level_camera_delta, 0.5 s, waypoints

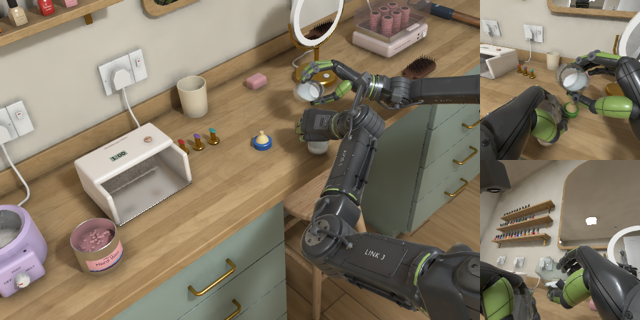R 117 689 1054, -93 32 -18, -37 -84 40, 43, tips 17 15 124, 21 72 125, 4 73 126, -13 71 122, -28 66 109. L 138 768 1011, 14 73 67, 95 8 -29, 6, tips 18 -36 121, 20 -52 121, 4 -61 124, -13 -72 121, -29 -71 109. Camera 820, -5 65 76, 100 8 0

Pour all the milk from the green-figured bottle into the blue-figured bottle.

R500500500500500500486t502540488i500477494m501487496r501496499l500500500 L500503500498500500494t501477490i500504499m500504498r500504499l501502500
